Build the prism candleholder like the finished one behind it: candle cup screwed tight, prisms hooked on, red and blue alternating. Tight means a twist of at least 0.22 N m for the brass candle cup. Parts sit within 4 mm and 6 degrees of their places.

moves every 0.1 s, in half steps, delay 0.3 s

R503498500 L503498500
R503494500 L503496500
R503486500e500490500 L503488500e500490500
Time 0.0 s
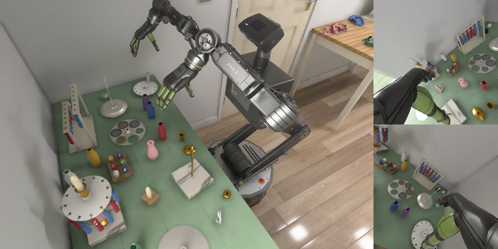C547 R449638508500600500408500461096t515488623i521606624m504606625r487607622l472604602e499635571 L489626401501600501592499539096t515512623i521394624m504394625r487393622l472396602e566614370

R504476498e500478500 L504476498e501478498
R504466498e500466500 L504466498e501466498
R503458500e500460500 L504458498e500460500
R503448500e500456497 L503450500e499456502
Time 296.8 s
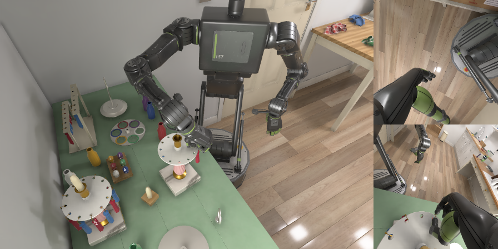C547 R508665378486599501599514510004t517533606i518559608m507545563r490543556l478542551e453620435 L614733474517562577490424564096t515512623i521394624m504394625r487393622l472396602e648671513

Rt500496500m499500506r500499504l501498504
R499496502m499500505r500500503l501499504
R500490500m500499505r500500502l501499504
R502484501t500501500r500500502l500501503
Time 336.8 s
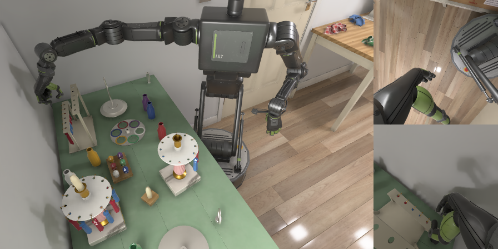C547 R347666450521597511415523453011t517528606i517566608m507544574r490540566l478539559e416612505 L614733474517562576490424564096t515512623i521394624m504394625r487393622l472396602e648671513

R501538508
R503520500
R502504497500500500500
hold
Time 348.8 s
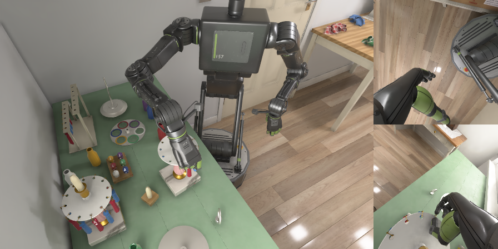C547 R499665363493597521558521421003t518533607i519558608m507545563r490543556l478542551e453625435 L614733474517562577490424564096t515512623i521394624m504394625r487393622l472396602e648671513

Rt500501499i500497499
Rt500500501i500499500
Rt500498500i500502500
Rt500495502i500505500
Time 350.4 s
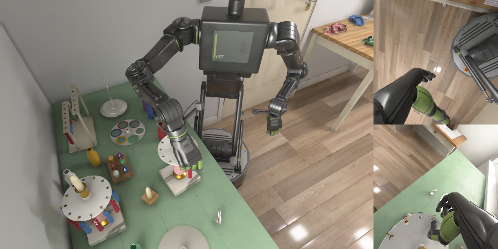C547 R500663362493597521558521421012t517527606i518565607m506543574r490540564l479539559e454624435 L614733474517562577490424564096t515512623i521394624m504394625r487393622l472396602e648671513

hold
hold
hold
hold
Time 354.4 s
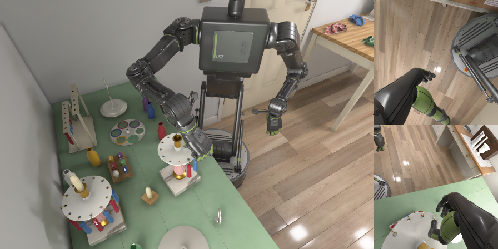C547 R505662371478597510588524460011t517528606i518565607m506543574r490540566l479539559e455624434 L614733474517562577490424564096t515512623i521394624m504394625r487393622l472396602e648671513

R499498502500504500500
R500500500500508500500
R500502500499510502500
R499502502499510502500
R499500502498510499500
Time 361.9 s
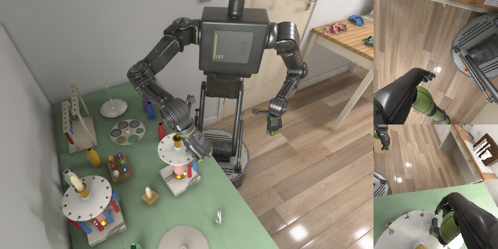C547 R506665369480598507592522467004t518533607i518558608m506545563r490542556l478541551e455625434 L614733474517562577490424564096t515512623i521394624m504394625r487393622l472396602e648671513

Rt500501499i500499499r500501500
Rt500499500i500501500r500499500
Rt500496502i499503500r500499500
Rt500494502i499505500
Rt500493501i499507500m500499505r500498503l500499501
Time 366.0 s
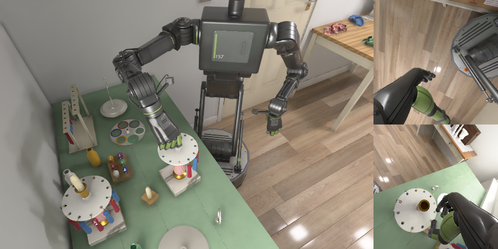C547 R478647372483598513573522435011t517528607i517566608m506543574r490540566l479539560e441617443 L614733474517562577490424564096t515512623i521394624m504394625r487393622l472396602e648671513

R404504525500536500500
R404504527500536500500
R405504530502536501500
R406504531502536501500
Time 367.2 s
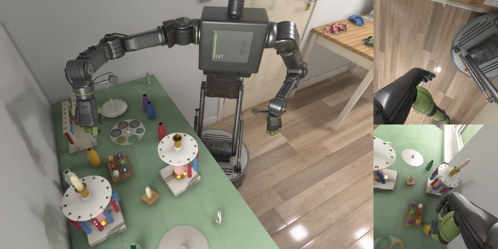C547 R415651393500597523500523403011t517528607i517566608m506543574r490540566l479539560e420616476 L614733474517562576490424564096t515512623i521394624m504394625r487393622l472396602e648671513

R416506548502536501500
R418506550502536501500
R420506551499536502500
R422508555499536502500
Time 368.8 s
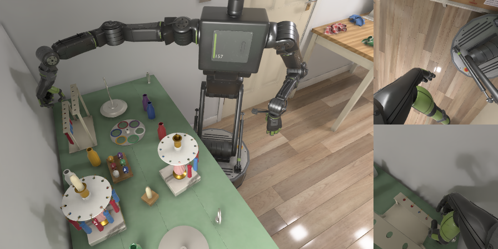C547 R351667445522597510414524456011t517528607i517566608m506543574r490540566l479539560e416613503 L614733474517562576490424564096t515512623i521394624m504394625r487393622l472396602e648671513

R501538506499502502500
R503520500
hold
hold
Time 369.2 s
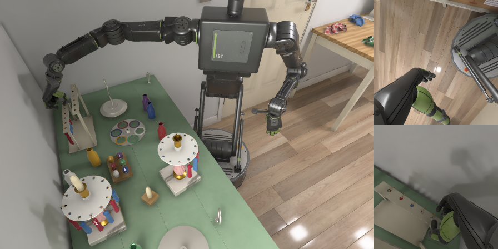C547 R349678452523597509410524463011t517528607i517566608m506543574r490540566l479539560e416613506 L614733474517562576490424564096t515512623i521394624m504394625r487393622l472396602e648671513

hold
hold
hold
R505498496
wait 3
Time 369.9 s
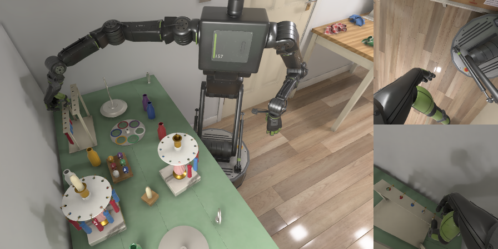C547 R349680452522597508410524463011t517528607i517566608m506543574r490540566l479539560e416613506 L614733474517562576490424564096t515512623i521394624m504394625r487393622l472396602e648671513

R498504499
R496510499503500500500
R498510499
R501508498
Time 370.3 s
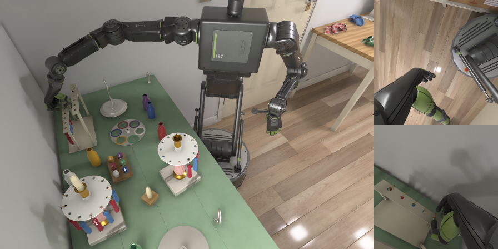C547 R349680452522597508410524463011t517528607i517566608m506543574r490540566l479539560e416613506 L614733474517562576490424564096t515512623i521394624m504394625r487393622l472396602e648671513

R501504498
hold
hold
hold
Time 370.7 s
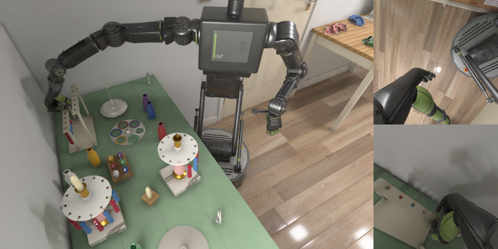C547 R348683452522597509410524464011t517528607i517566608m506543574r490540566l479539560e416615504 L614733474517562576490424564096t515512623i521394624m504394625r487393622l472396602e648671513

hold
Rt500504500i501495500
hold
Rt500504500i500494500
Rt500503500i500494500
Ri500494500
Rt500498500i501494499
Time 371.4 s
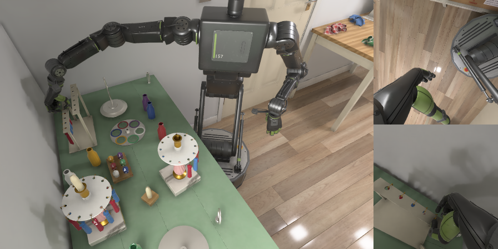C547 R348683452522597509410524464007t517530606i518562608m506543574r490540566l479539560e416615504 L614733474517562576490424564096t515512623i521394624m504394625r487393622l472396602e648671513

Rt501500499i501497498
R504500498t501503498i501496496m500500497r500500497l500500498
Rl501500497
Rt500504499i501495498m500500497
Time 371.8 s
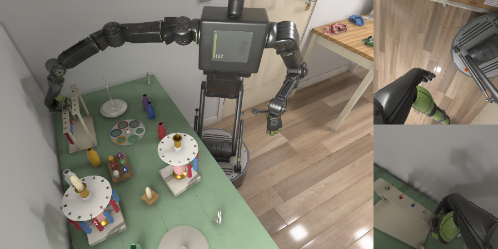C547 R348683452522597509410524464004t517532607i518558609m506543574r490540566l479539560e416615504 L614733474517562576490424564096t515512623i521394624m504394625r487393622l472396602e648671513

Ri501494498m500500497r500500497l501501497
Rm500500497
R503496500
R503492500t499503498m500500497r500500497l500500498
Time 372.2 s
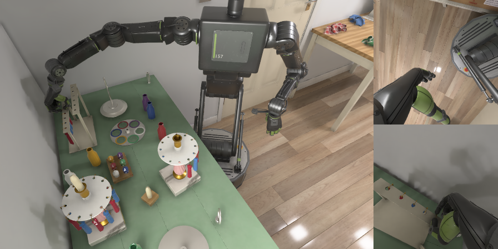C547 R348683451522597509410524464003t518533606i518559608m506544571r490540563l479539557e416615504 L614733474517562576490424564096t515512623i521394624m504394625r487393622l472396602e648671513

R503492500
R503492500m500500497l500500498
Rm500500497r500501498l500501498
hold
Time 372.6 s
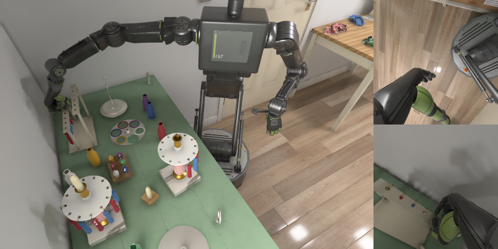C547 R348682451522597510410524464003t518533606i518558609m506544568r490540561l479540555e416615504 L614733474517562576490424564096t515512623i521394624m504394625r487393622l472396602e648671513

hold
R503490500m500501498r499501498l500501499
R501484498
R498484496
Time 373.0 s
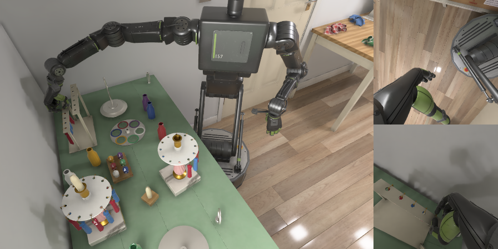C547 R348682451522597510410524464003t518533606i518558609m506544564r491541558l479541552e416614504 L614733474517562576490424564096t515512623i521394624m504394625r487393622l472396602e648671513

R492488494
R486492492
R481492489
R483484490
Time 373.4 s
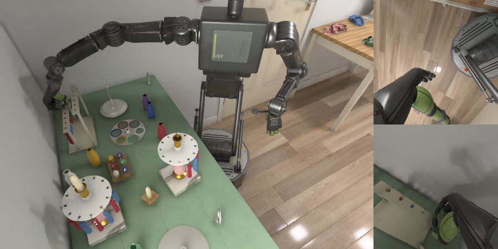C547 R348680451522597509410524464003t518533606i518558609m506545562r490542556l478542551e416614504 L614733474517562576490424564096t515512623i521394624m504394625r487393622l472396602e648671513

R489472492
R495460497
R500448500
R503434500
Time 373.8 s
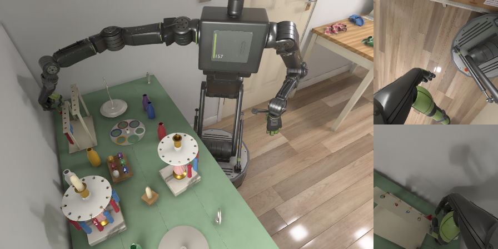C547 R344678450523597509410525464003t518533606i518558609m506545562r490542556l478542551e416617498 L614733474517562576490424564096t515512623i521394624m504394625r487393622l472396602e648671513

R501424498
R502420497
R503418495
R511416488
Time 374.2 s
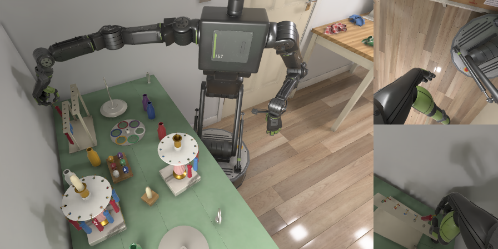C547 R343667449522597509410524464003t518533606i518558609m506545562r490542556l478542551e416615497 L614733474517562576490424564096t515512623i521394624m504394625r487393622l472396602e648671513

R520418480500498500500
R533422467499494502500
R547430455499492502500
R561438443500492503500
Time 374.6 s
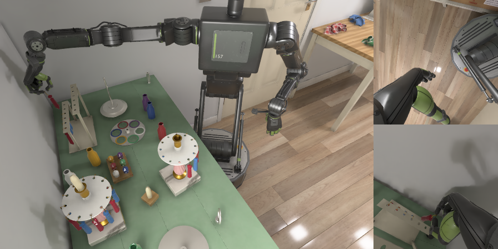C547 R343650448523597509410524464003t518533606i518558609m506545562r490542556l478542551e416611494 L614733474517562576490424564096t515512623i521394624m504394625r487393622l472396602e648671513

R568446436500490503500
R576456431500488500500
R580466429500486500500
R583476429499486502500e504496483
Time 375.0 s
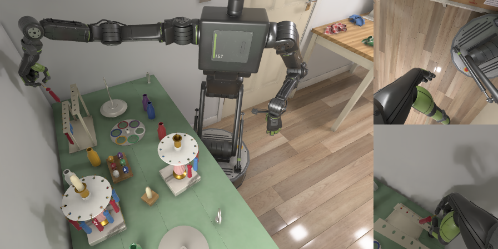C547 R353635439520597510412523459003t518533606i518558609m506545562r490542556l478542551e417609492 L614733474517562576490424564096t515512623i521394624m504394625r487393622l472396602e648671513

R586484431499486502500
R588488432497484500500
R586494434497484500500
R589498433499486502500
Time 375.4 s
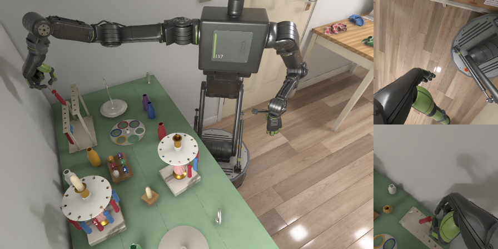C547 R369627424518598511416521451003t518533606i518558609m506545562r490542556l478542551e417608488 L614733474517562576490424564096t515512623i521394624m504394625r487393622l472396602e648671513

R588502435499486502500
R590506436499484502500
R591508437497484500500
R591512437497484500500
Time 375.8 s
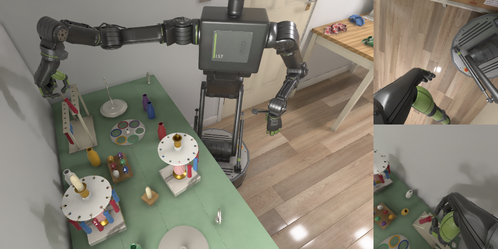C547 R388626409515598512422519441003t518533606i518558609m506545562r490542556l478542551e418609482 L614733474517562576490424564096t515512623i521394624m504394625r487393622l472396602e648671513

R590516439497486500500e515506459
R591520442499486502500e517502458
R591522442498484503500
R589524443496484502500
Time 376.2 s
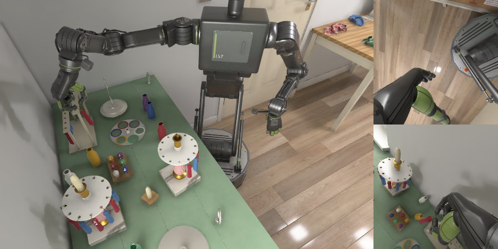C547 R407628395512599512429517432003t518533606i518558609m506545562r490542556l478542551e421611473 L614733474517562576490424564096t515512623i521394624m504394625r487393622l472396602e648671513

R591528445497484500500
R590532446497486500500
R590534446497486500500
R588536450497486500500i501493496r500501500
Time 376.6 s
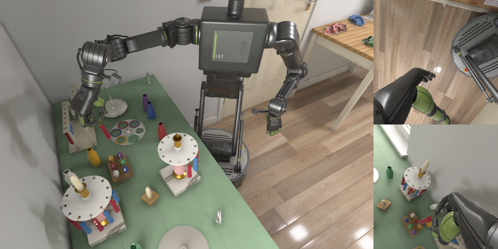C547 R426634381509599512437515424003t518533606i518558609m506545562r490542556l478542551e426613463 L614733474517562576490424564096t515512623i521394624m504394625r487393622l472396602e648671513

R588540452499486502500
R587542454496488502500e540512455
R586544456497488500500
R581544459497488500500
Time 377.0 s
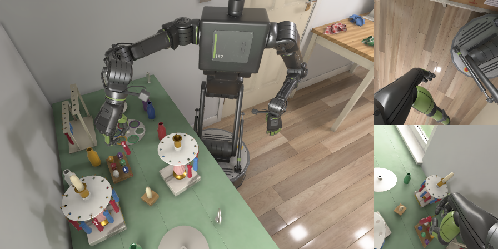C547 R445642369508599511446514417003t518533606i518558609m506545562r490542556l478542551e433617452 L614733474517562576490424564096t515512623i521394624m504394625r487393622l472396602e648671513

R577546464497490500500
R566542473497492500500
R557538482497492500500
R543530491
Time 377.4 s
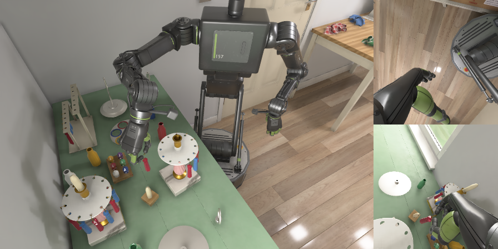C547 R464652359506599511454512412003t518533607i518558609m506545562r490543556l478542551e442620443 L614733474517562576490424564096t515512623i521394624m504394625r487393622l472396602e648671513

R533524502500496500500
R517512504
hold
R499496502498500499500
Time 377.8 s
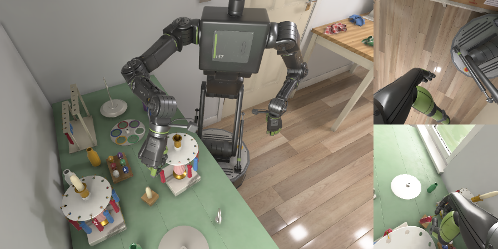C547 R476661354504599510458511410003t518533607i518558609m506545562r490543556l478542551e449625438 L614733474517562577490424564096t515512623i521394624m504394625r487393622l472396602e648671513

hold
R501498506
R504498515497496500500
R508496523494490501500
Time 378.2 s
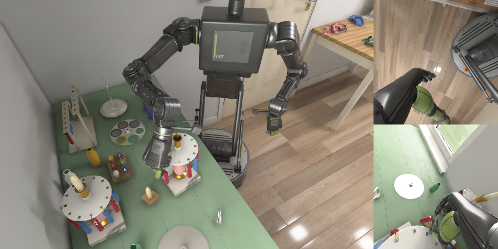C547 R478662354504599510459511409003t518533607i518558609m506545562r490543556l478542551e450626438 L614733474517562577490424564096t515512623i521394624m504394625r487393622l472396602e648671513

R510494527493488500500
R509494526494490498500
R508496520
R507498517
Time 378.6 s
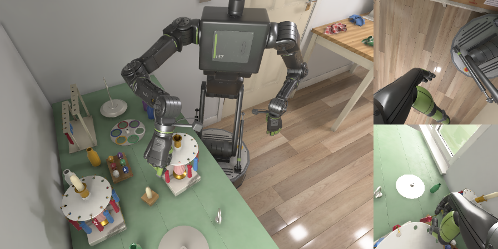C547 R479662356504600508463509408003t518533607i518558609m506545562r490543556l478542551e448627440 L614733474517562577490424564096t515512623i521394624m504394625r487393622l472396602e648671513

R505500511
R501502506
R502502504
R500504503e497494500
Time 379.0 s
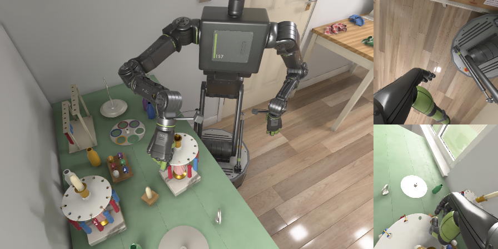C547 R481662360504600505467506406003t518533607i518558609m506545562r490543556l478542551e444628443 L614733474517562577490424564096t515512623i521394624m504394625r487393622l472396602e648671513

R500504503
R498504503
R499506502
R499506502
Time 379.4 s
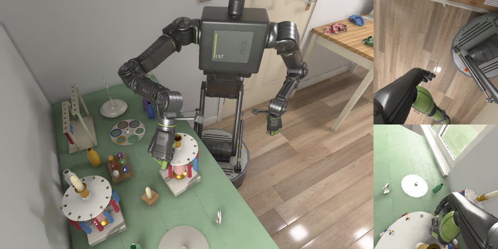C547 R482663361504600505467506406003t518533607i518558609m506545562r490543556l478542551e444628443 L614733474517562576490424564096t515512623i521394624m504394625r487393622l472396602e648671513

R500504503
R500502503
hold
hold
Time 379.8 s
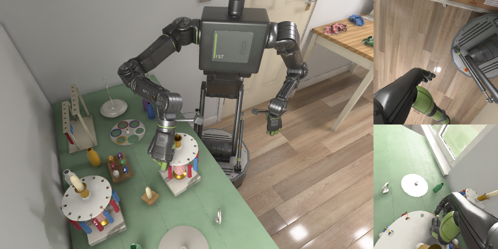C547 R481665361504600505467506406003t518533607i518558608m506545562r490543556l478542551e444628443 L614733474517562576490424564096t515512623i521394624m504394625r487393622l472396602e648671513

Rt500501499i501497499
Rt500500501i500499500
Rt500498500i500502500
Rt500495501i499505500
Rt500493501i499509500m500499503r500499502l500499501
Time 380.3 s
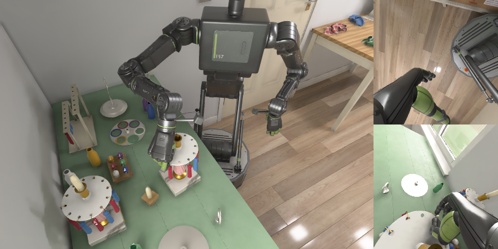C547 R481665361504600505467506406003t518533607i518558608m506545562r490543556l478542551e444628443 L614733474517562576490424564096t515512623i521394624m504394625r487393622l472396602e648671513

Rt499492501i499507499m500499507r500499504l500498505
Rm500498507l500499503
R500502503t499496500i500500499m500499507r500499506l501498504
R500498500i500499500m500500505l501498503
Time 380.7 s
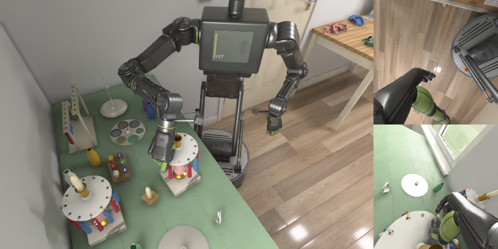C547 R481665361504600505467506406010t518529606i518564608m506544564r490542557l478541552e444628443 L614733474517562576490424564096t515512623i521394624m504394625r487393622l472396602e648671513

R500492500m500501504r500499505
R498484499r500500502l500500502
R498480499t500503500r500500502
R498484499t501504500l500500501
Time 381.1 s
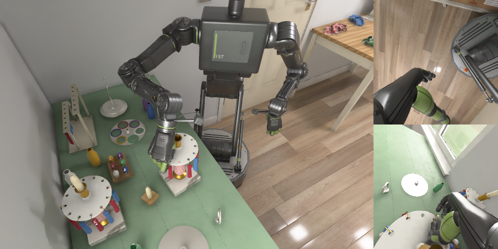C547 R481665361504600506467507406015t517524606i517566607m506543572r490540563l479539557e444628443 L614733474517562576490424564096t515512623i521394624m504394625r487393622l472396602e648671513

Rl501500501
hold
Rt500501500
hold
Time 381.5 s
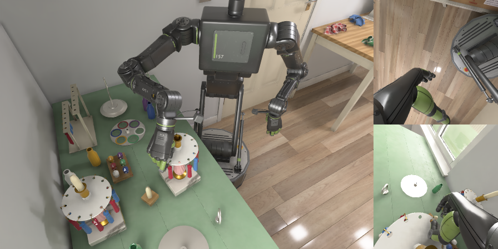C547 R481662361504600505467506406013t517527606i517566608m506543574r490540566l478539559e444627443 L614733474517562576490424564096t515512623i521394624m504394625r487393622l472396602e648671513

hold
hold
R499498504
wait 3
R481492506500502500500
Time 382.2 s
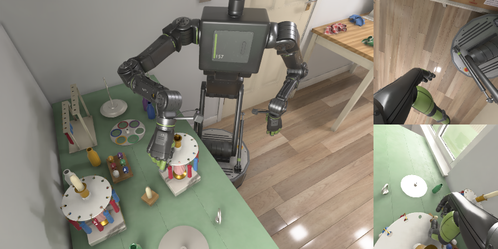C547 R481662361504600505467506406011t517528606i517566608m506543574r490540566l479539559e444627443 L614733474517562576490424564096t515512623i521394624m504394625r487393622l472396602e648671513

R457486511502504501500
R435482515503508500500
R420484519501512498500
R407486524503514500500
R399488528503516500500
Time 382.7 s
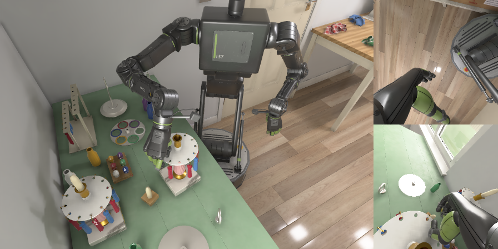C547 R477661362504600506465507406011t517528606i517566608m506543574r490540566l479539559e442626445 L614733474517562577490424564096t515512623i521394624m504394625r487393622l472396602e648671513

R396488532504518498500e460482545
R395490533504518498500
R397490534503516500500
R400492537503516500500
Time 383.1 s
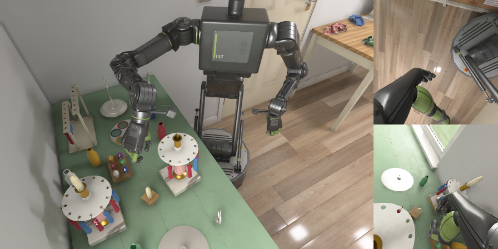C547 R457658367505600507456509411011t517528606i517566608m506543574r490540566l479539559e434625453 L614733474517562577490424564096t515512623i521394624m504394625r487393622l472396602e648671513

R398494540504518498500
R398496543504520498500
R400496544504518498500
R401496545503518500500
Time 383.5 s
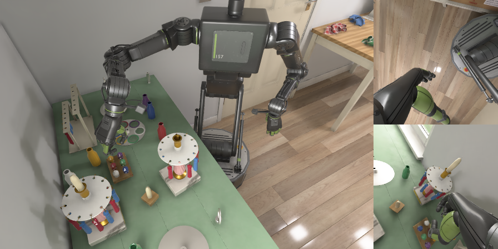C547 R435656375508599509445512417011t517528606i517566608m506543574r490540566l479539559e426622463 L614733474517562576490424564096t515512623i521394624m504394625r487393622l472396602e648671513

R404496549503518500500
R404498552504518498500
R407500554504518498500e487488535
R409500558503518500500e487486535
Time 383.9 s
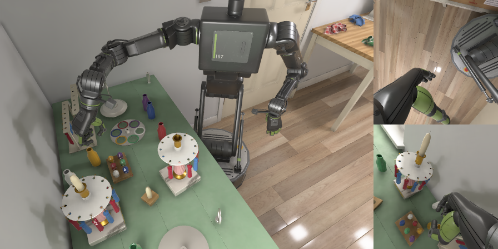C547 R412656384511599510434515426011t517528606i517566608m506543574r490540566l479539559e422621472 L614733474517562576490424564096t515512623i521394624m504394625r487393622l472396602e648671513

R413500560503518500500e490490532
R413504563504518498500e492492529
R416506566502518497500
R420506571501518498500
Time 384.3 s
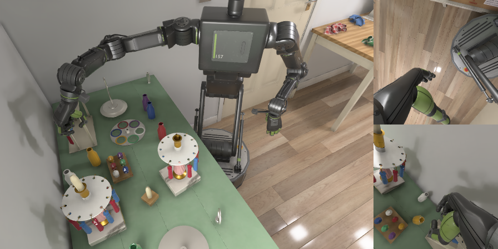C547 R391656397514598511425518436011t517528606i517566608m506543574r490540566l479539559e419618480 L614733474517562576490424564096t515512623i521394624m504394625r487393622l472396602e648671513

R424510576503518500500
R429514579503516500500
R434520583502516497500
R442528584501514498500
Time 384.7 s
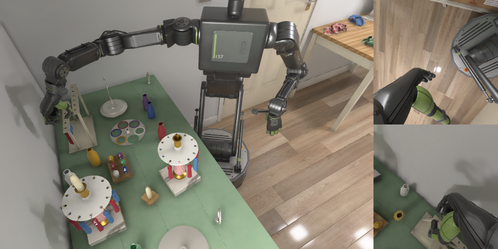C547 R373658412518598510417521448011t517528606i517566608m506543574r490540566l479539559e417617487 L614733474517562576490424564096t515512623i521394624m504394625r487393622l472396602e648671513

R452538584501512498500
R464546578501510498500
R477554560501508498500
R488556541
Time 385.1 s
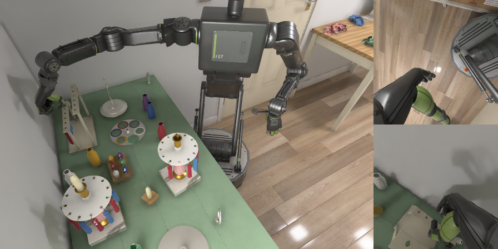C547 R358663430521597509412523458011t517528606i517566608m506543574r490540566l479539559e416616495 L614733474517562576490424564096t515512623i521394624m504394625r487393622l472396602e648671513

R498550520502502501500
R501538508
R502520501
hold
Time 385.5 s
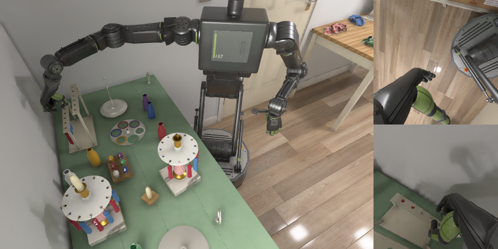C547 R352675443523597509410524463011t517528606i517566608m506543574r490540566l479539559e416615502 L614733474517562576490424564096t515512623i521394624m504394625r487393622l472396602e648671513

hold
hold
hold
R504498498
